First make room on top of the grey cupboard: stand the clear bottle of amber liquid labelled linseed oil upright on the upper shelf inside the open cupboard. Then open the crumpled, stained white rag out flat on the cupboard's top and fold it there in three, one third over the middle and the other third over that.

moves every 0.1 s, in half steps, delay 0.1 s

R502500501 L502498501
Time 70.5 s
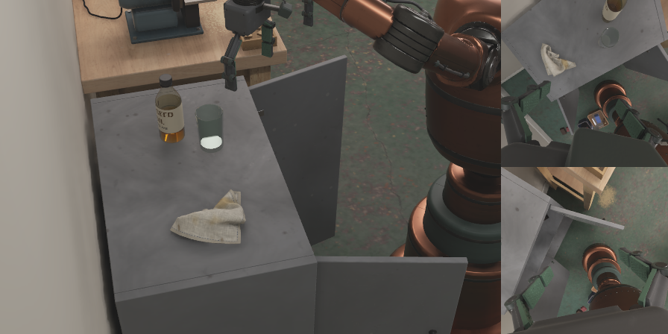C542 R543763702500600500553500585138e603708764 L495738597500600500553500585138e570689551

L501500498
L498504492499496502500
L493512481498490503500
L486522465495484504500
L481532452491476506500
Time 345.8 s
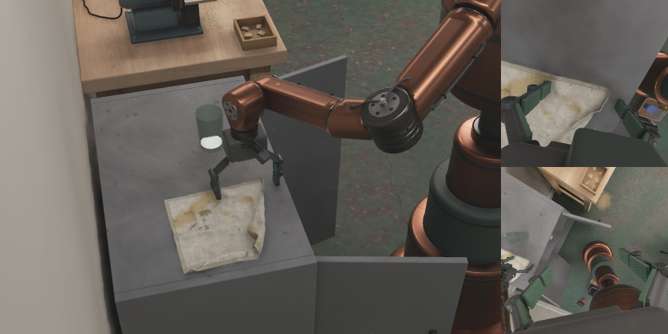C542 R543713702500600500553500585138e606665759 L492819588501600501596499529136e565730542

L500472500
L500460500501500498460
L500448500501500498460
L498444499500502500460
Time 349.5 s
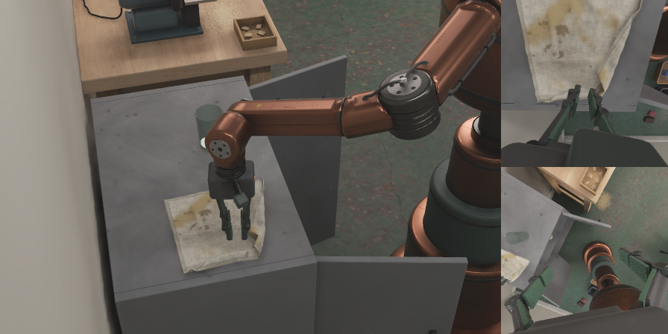C542 R543713702500600500553500585138e606665759 L487806541502600500600498496020e571713531

L505532508500522500500
L502532504500514500500
L502528501
L500520500
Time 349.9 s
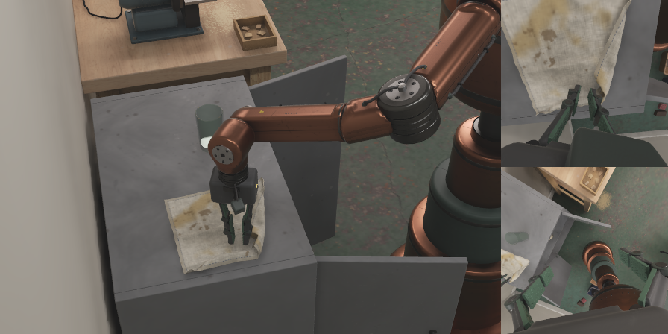C542 R543713702500600500553500585138e606665759 L487811542502600500599498485020e570716532

L502514501
L502508501
hold
hold
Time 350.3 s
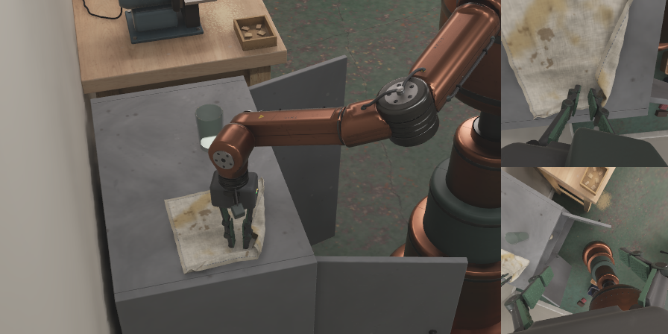C542 R543713702500600500553500585138e606665759 L487813542502600500599498485020e570718533

hold
L502500501
L502502501
L502504501
L500506500
L500506500
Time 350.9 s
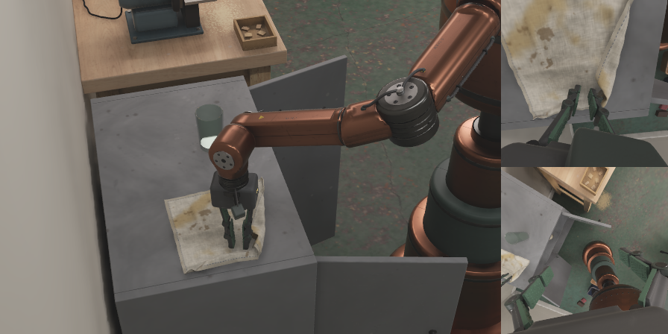C542 R543713702500600500553500585138e606665759 L487814542502600500599498485020e570718533

hold
L503506499
hold
L506506499
L508506498
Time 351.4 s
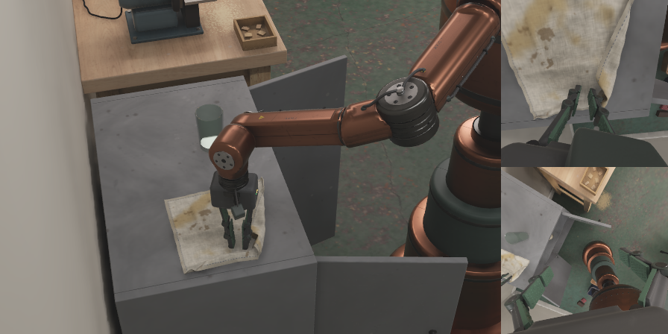C542 R543713702500600500553500585138e606665759 L487814542502600500599498485020e570718533

L513506499501500498508
L513506499
L515506498501500498516
L515506498
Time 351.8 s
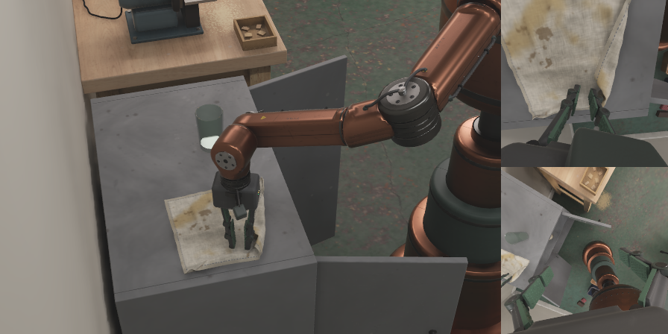C542 R543713702500600500553500585138e606665759 L488814542502600500599498485031e572717532

L514506500498500499508
L514508500
L513506499499500497507
L514508497501500498500
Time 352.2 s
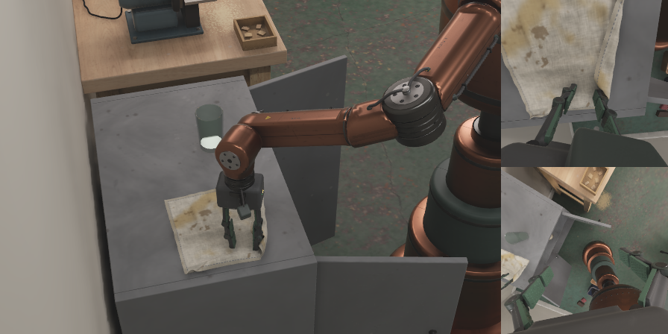C542 R543713702500600500553500585138e606665759 L490814542501600499599499485046e573716531

L513506499501500498508
L515508498
L513506499499500497507
L515508498
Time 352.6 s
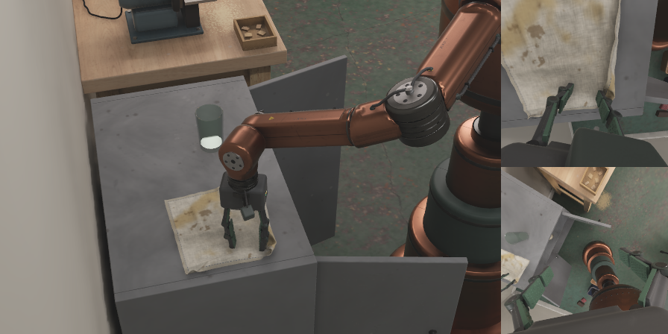C542 R543713702500600500553500585138e606665759 L493814542501600500599499485065e574715529

L513506499501500498507
L513506499
L513506499501498498506
L513506499
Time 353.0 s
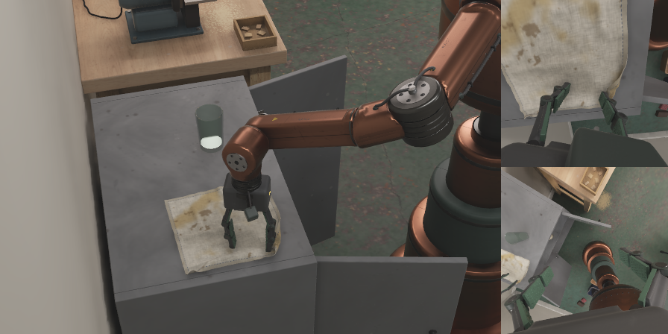C542 R543713702500600500553500585138e606665759 L494814541501600500599499485076e576714528

L512506500498500499506
L513506499
L510506499499500497506
L513508499
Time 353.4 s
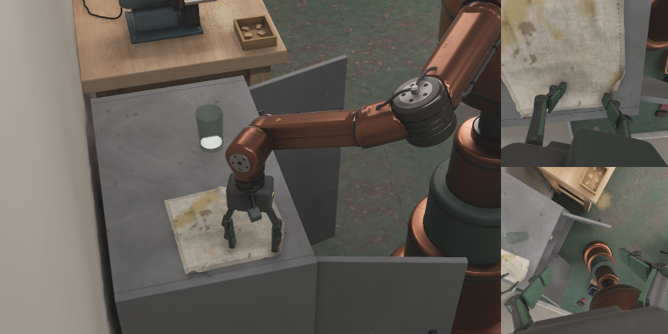C542 R543713702500600500553500585138e606665759 L496815541501600499599499485093e577714528

L510506499501500498506
L513508499
L510506499500500500504
L512506500
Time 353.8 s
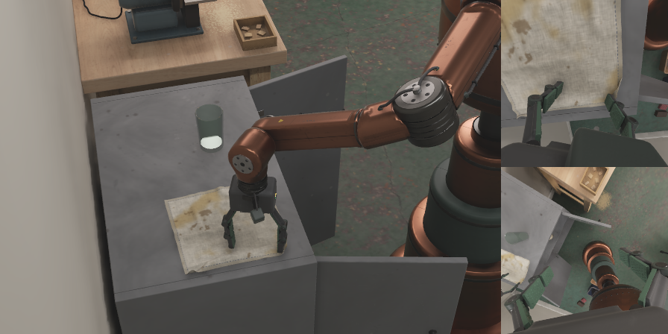C542 R543713702500600500553500585138e606665759 L497816541501600500599499485104e578713527

L509504501499500497505
L510506499
L507506500501500498504
L510506499
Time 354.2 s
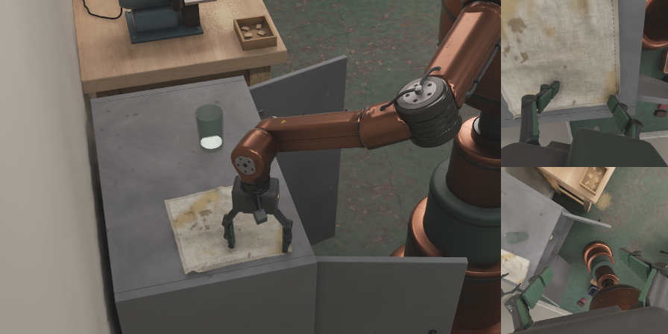C542 R543713702500600500553500585138e606665759 L498816541502600500599498485112e578713526

L507504500500500500504
L510506499
L507504500500500500503
L507504500
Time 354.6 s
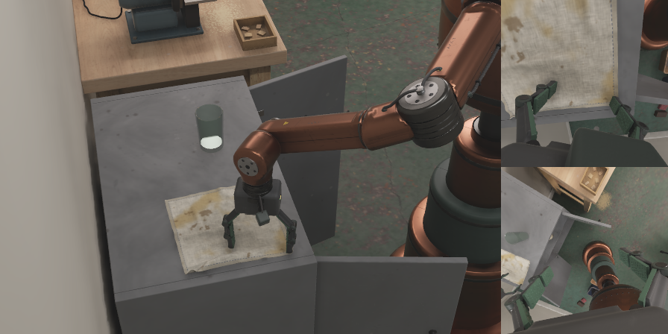C542 R543713702500600500553500585138e606665759 L500817540501600500599499485121e579713526

L507504500501500498504
L507504500499500497500
L506504499498500499503
L507506500
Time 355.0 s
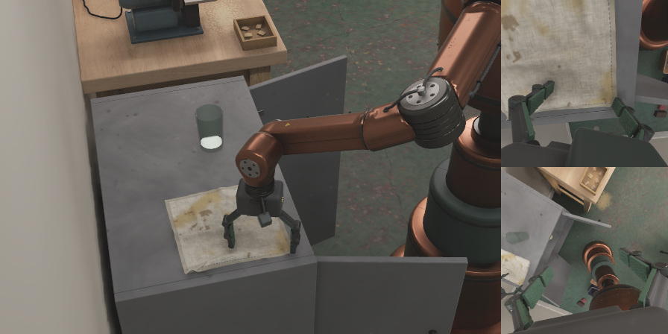C542 R543713702500600500553500585138e606665759 L501818540502600500599498485131e580713526

L506504499500500500503
hold
L503500499
L502502501
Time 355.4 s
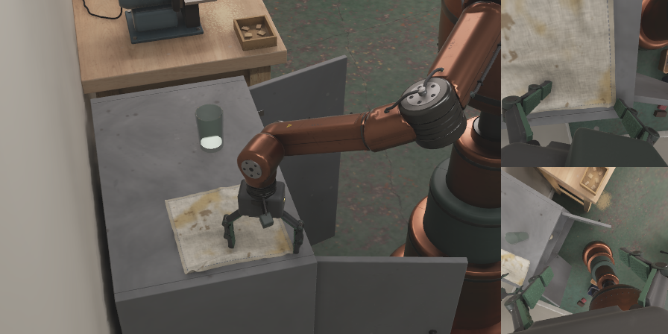C542 R543713702500600500553500585138e606665759 L501818540502600500599498485135e580713525

L502502501
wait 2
L502492501
L500480500
L499464502
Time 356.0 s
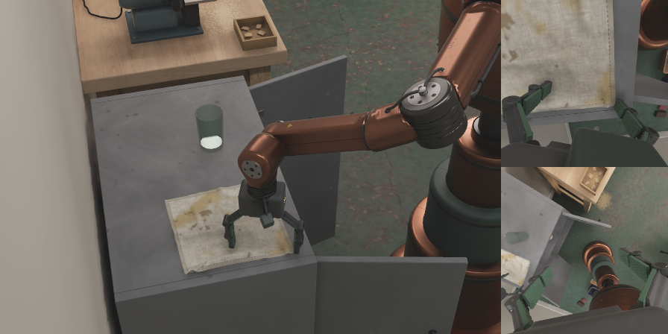C542 R543713702500600500553500585138e606665759 L502817540502600500599498485134e580712525

L500450504500498500490
L502440504500494500460
L501438503500486500460
L496442502500476500460
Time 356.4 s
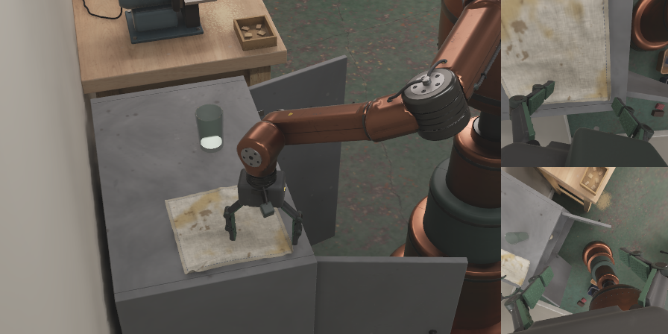C542 R543713702500600500553500585138e606665759 L501807541501600500600499491113e581705524

L493448503502468501460
L490454505501462503460
L484458506501460503460
L482462510501460503460
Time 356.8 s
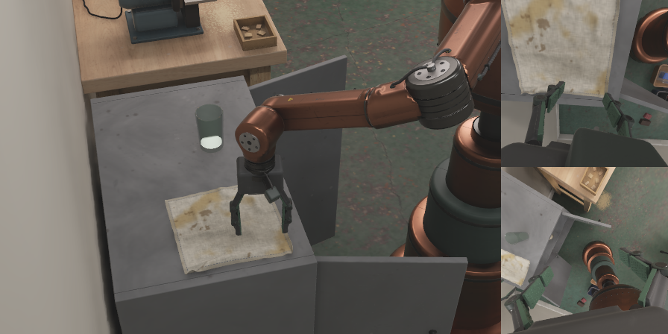C542 R543713702500600500553500585138e606665759 L500800541500600500599500510081e581699523

L480464509501460503460
L479464510501460503460
L478468512499460502467
L477470514499460502500
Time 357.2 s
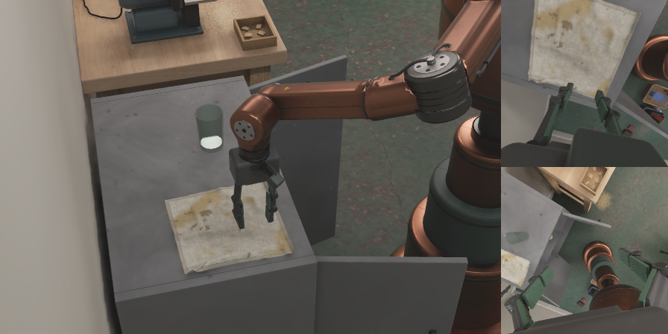C542 R543713702500600500553500585138e606665759 L495793543498600500593502538040e579697524

L474470514501460503500
L473470513501460503500
L474472512501460503500
L475476510501462503500
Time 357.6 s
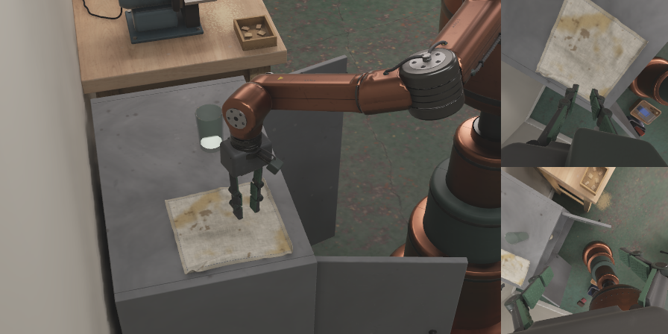C542 R543713702500600500553500585138e606665759 L491788545497600500582503557030e577696525

L477476509501462503500
L479478510501460503500
L479478510501460503500
L482478510501460503500
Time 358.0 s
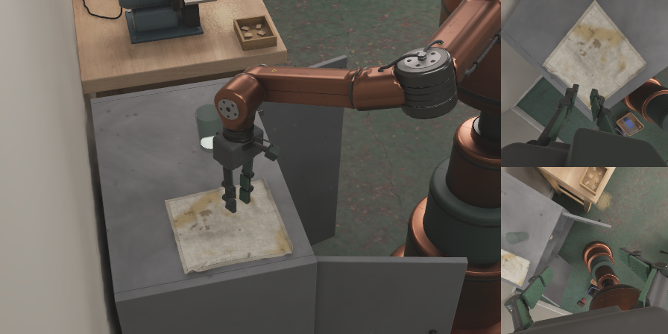C542 R543713702500600500553500585138e606665759 L486784547495600499564504577030e575697527

L482480510502460504500
L482480510502460504500
L483480508502460504500
L483480508502460504500
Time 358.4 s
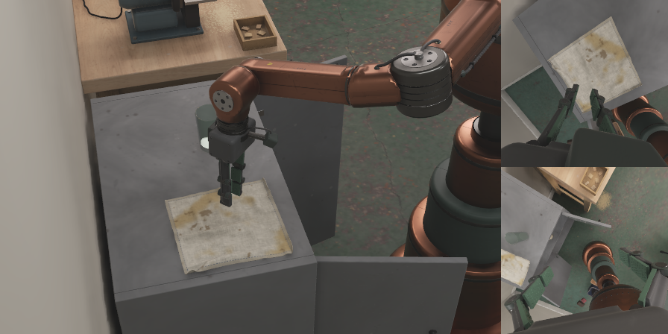C542 R543713702500600500553500585138e606665759 L483781548494600499543504590030e573697528

L482480510503460502500
L482482510503462502500
L482484510502462501500
L481486507501460503500
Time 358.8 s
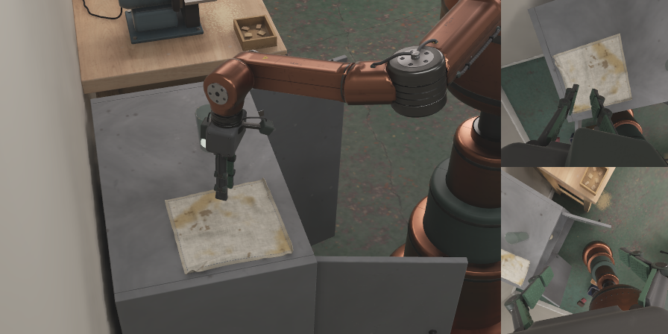C542 R543713702500600500553500585138e606665759 L480778550493600499523503597030e571698529

L480486509501460503500
L480486509502460504500
L483488508502462504500
L484490506502464504500
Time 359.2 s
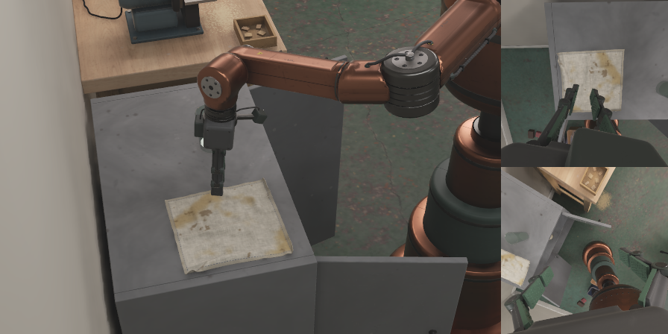C542 R543713702500600500553500585138e606665759 L476776551491600498495502600029e569699531

L485490505502468501500
L488492504502474501500
L491494504502482501500
hold
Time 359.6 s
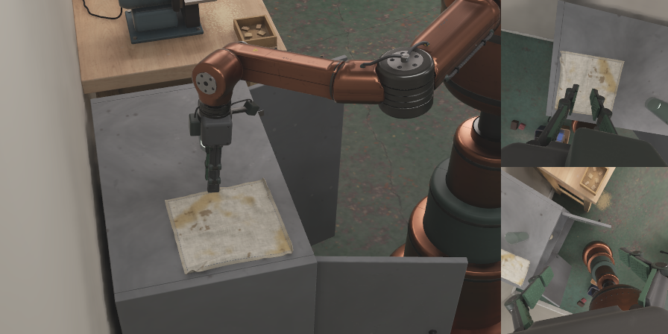C542 R543713702500600500553500585138e606665759 L474775551491600498481501598030e567700532

hold
hold
L498502496499498502503
L495506490
L491514477498498503500
